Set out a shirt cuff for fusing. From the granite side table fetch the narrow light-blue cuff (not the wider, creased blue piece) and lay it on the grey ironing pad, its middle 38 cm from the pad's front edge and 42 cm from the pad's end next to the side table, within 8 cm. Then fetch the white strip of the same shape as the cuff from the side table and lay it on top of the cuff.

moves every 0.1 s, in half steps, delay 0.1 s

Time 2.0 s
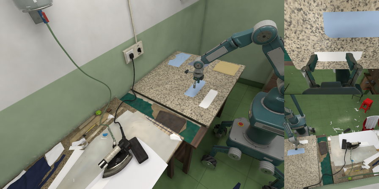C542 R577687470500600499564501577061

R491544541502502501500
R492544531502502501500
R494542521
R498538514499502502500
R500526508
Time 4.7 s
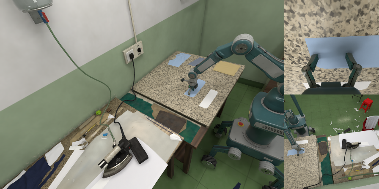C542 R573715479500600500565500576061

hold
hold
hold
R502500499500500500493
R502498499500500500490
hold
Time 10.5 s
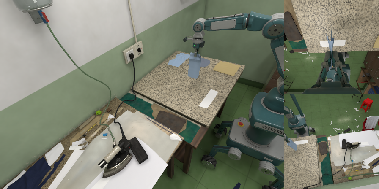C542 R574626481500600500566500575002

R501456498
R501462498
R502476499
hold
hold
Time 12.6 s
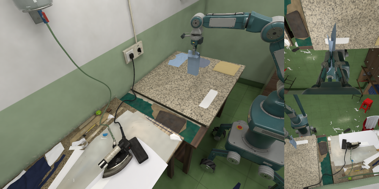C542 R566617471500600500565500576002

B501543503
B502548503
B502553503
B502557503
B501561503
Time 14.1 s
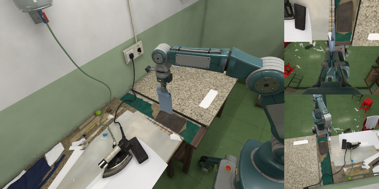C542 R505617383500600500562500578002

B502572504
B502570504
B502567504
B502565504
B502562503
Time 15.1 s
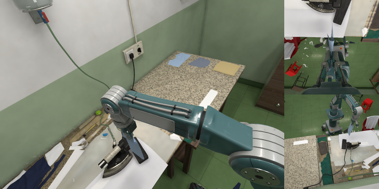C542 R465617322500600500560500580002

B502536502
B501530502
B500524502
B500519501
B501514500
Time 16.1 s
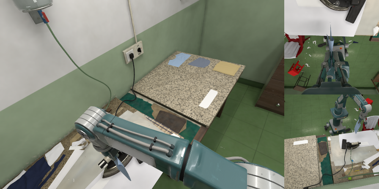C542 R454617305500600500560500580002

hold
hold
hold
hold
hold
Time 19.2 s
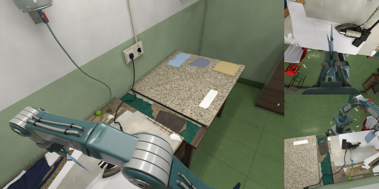C542 R404617311500600500547500588002

hold
hold
hold
hold
hold
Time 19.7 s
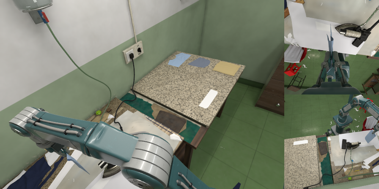C542 R404617311500600500547500588002

hold
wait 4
R499498502
R495500505
R490504506
R487508509500502500500
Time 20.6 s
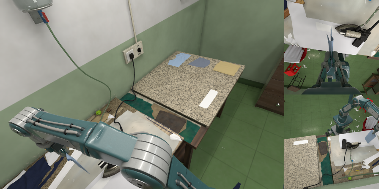C542 R403617311500600500547500588002

R483510510
R480512513500502500500
R477516517
R475520518499504502500
R473522522
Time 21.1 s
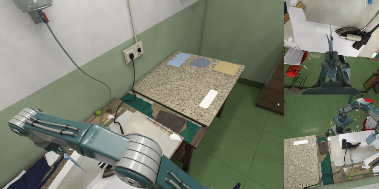C542 R397621314501600500549500587002

R474526526500504500500
R474530528500504500500
R475532531502504501500
R479534534501504502500
R483538539499504502500
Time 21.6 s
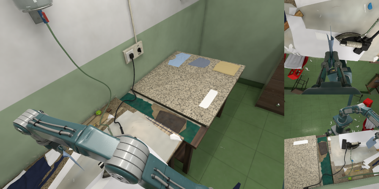C542 R390629321501600500552500585002

R488538544500504500500
R494538546500504500500
R502538548500504500500
R507536552500506500500
R513536553
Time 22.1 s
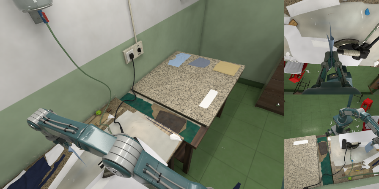C542 R386640333500600500555500583002

R519532553501504502500
R525530554501506502500
R527524553500506500500
R530522551
R532518550500504500500
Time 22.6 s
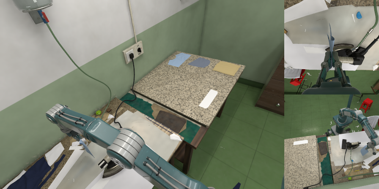C542 R391650347500600500560500580002

R533514546
R534510544500504500500
R532508542500504500500
R531506537500504500500
R531506533502504501500
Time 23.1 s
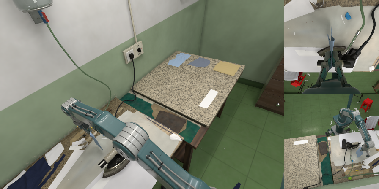C542 R399654360500600499562500578002

R529502531502504501500
R523502529
R520500526500502500500
R519500522
R516498517500502500500
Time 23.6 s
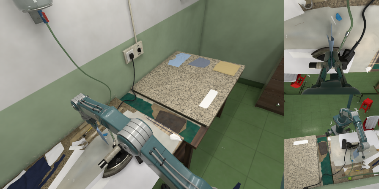C542 R406656369500600500564500577002

R511498511
R509498506
R505498503
R504496501
hold
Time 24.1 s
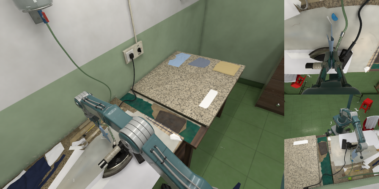C542 R408657372500600500565500576002

hold
hold
hold
R501496496
hold
hold
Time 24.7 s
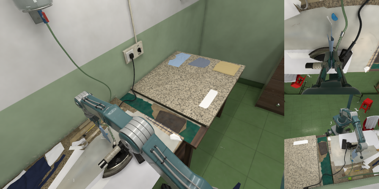C542 R408656371500600500565500576002

hold
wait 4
R501504498
R499510496
R498514493
R496514491
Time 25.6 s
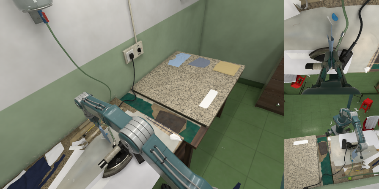C542 R408658371500600500565500576002

R493518486
R490518483
R485520479
R481522476
R482526475
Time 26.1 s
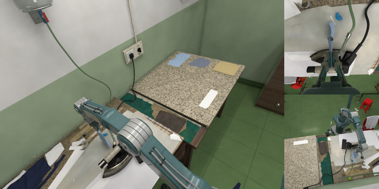C542 R405663367500600500565500576002

R482528475
R479528476
R480528474
R482530475
R482528475
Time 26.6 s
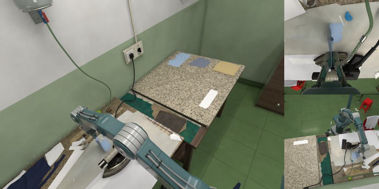C542 R399672361500600500565500576002

R481528476
R481530476
R480530474
R480528474
R481528476
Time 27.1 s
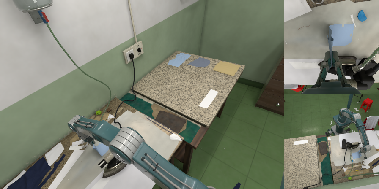C542 R394681354500600500565500576002

R481526476
R482526475
R483526477
R485520479
R486514482
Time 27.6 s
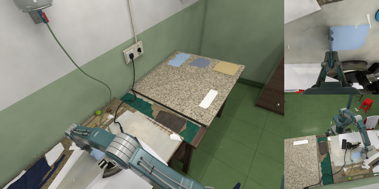C542 R388689348500600500565500576002

R492506490
hold
hold
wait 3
R504496501
hold
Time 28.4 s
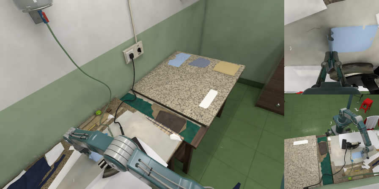C542 R386691345500600500565500576002

hold
hold
R495504495
R489512487
R484522481
R483526479
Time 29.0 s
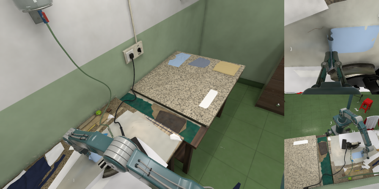C542 R385693344500600500565500576002

R483528479
R484524481
R486524482
R488522484
R490520489
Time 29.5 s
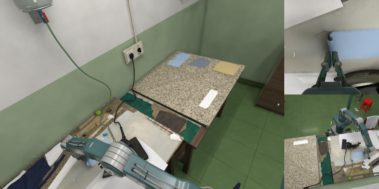C542 R380700339500600500565500576002

R495516495
R497512497
R499508498
hold
hold
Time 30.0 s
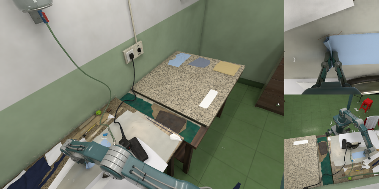C542 R378705337500600500565500576002

hold
R505490505
R510484511
R513482514
R513486514
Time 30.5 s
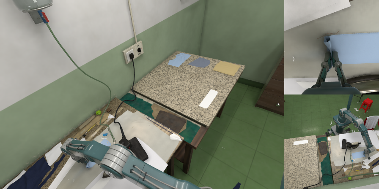C542 R379704338500600500565500576002

R515490514
R515498514
R513502514
R511504511
R512506509
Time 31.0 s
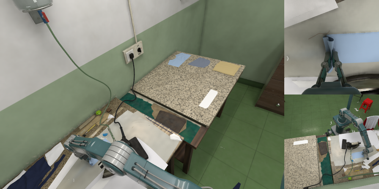C542 R382704342500600500565500576002

R510506509
R507502506
hold
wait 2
R499498498
R496498493
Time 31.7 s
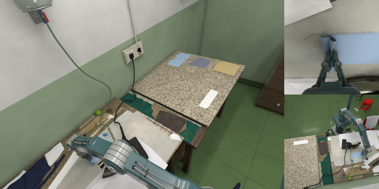C542 R383705344500600500565500576002

R494498490
R493498488
R491498487
R491498487
R493498488
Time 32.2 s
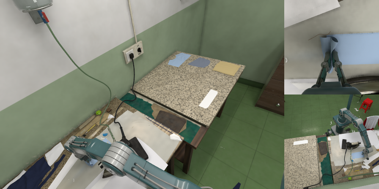C542 R381705341500600500565500576002

R494496490
R497496495
hold
hold
hold
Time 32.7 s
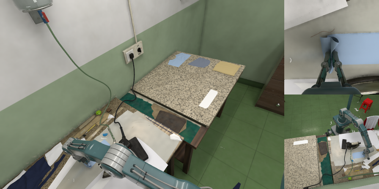C542 R380705339500600500565500576002

hold
hold
hold
hold
hold
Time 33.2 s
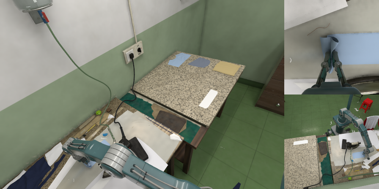C542 R380705339500600500565500576002

R502500501
R502502501500500500515
R501502498500500500511
R499500496500500500517
hold
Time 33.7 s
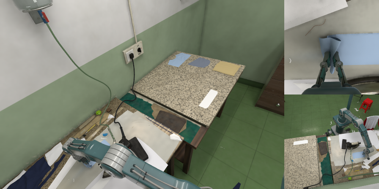C542 R379706339500600500565500576011

R501500496500500500511
R501502498
R501502498500500500507
R501502498
R501502498500502500507
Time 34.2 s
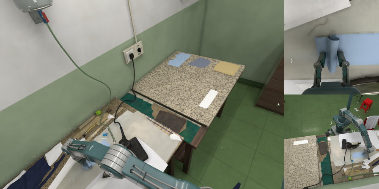C542 R379706338500600500565500576031

R501502496
R501502496500500500507
hold
R501502498500500500506
hold
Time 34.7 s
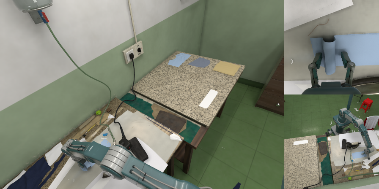C542 R379706338500600500565500576044

R501502498500500500506
R501502498
R501500498500500500505
R501502498
R501500498499500502505
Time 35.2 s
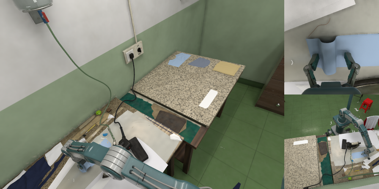C542 R378707337501600500566500576060

R501502498
R501500498500500500506
R501502498
R501500498
hold
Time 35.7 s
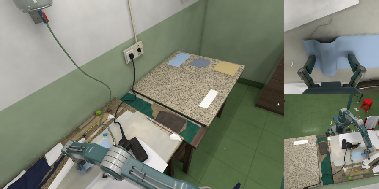C542 R378709337500600500566500576070

hold
R502496501
R502490501
R502482501
R502474501
R502466501
R502464501
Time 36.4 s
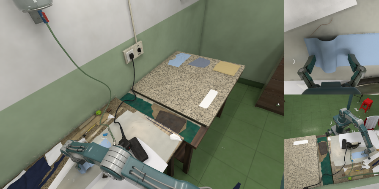C542 R378706337500600500566500576070

R502476501
hold
hold
R496498499500500500484
R493498496500500500474
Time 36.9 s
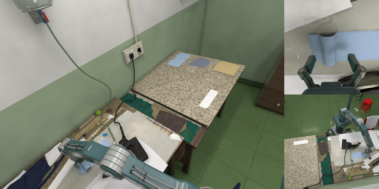C542 R378701337500600500566500576070

R491502494
R494504492
R497508495
R501508498
R502510501
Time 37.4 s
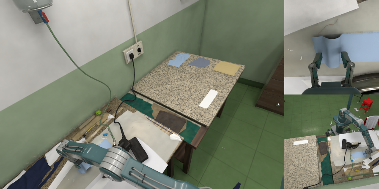C542 R375703335500600500565500576044

R502512501
R504512501
R504510501
R502504501
R502502501500500500504
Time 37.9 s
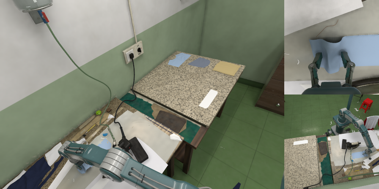C542 R375706335500600500566500576044

R502504501
R502504501500500500508
R502504499
R502502499500500500504
R502504499
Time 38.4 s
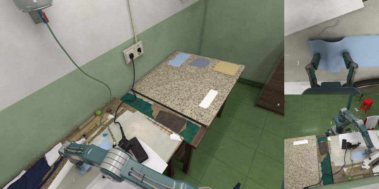C542 R375707335500600500566500576052

R502502501500500500504
hold
R504502499500500500504
hold
R502502501500500500504
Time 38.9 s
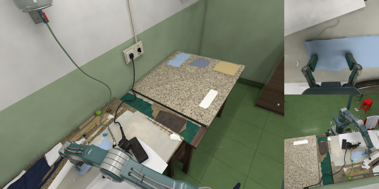C542 R375708335500600500565500576064

hold
R502500501
hold
hold
R502492501
R502484501
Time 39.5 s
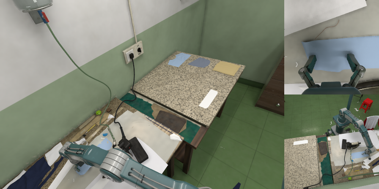C542 R375709335500600500565500576068

R502472501
R502462501
R502452501
R502446501
R504438499
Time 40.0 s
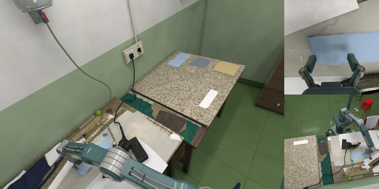C542 R375701335501600500565500576068

R506432500
R508426502
R512422503
R518422503
R522424504
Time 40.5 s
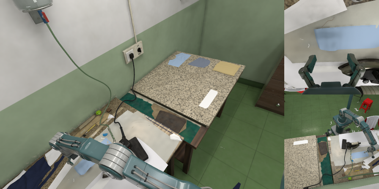C542 R377683336500600500566500576068

R530428504
R540432506
R547442508
R551452509
R554464508
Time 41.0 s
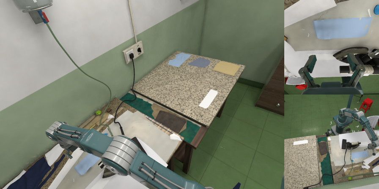C542 R385666337500600500565500576068

R550476507
R545484508
R540488506
R528492503
R520494503
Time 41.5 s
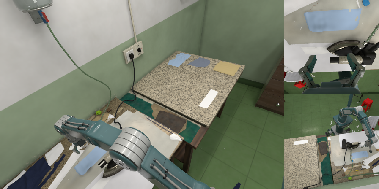C542 R397660339500600500566500576068

R512496503
R506496502
hold
hold
B499500500
B492500497
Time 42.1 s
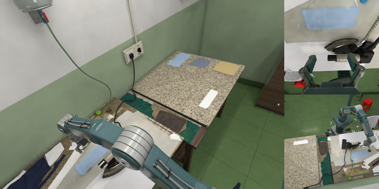C542 R400660339501600500565500576068

B480501491
B465502485
B453503480
B444504477
B441504475
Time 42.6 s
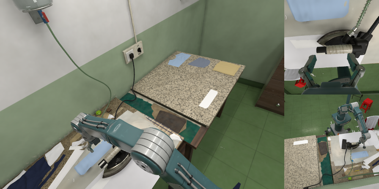C542 R419659339501600500569500572068

B441504474
B446504476
B454503480
B465502485
B479501491
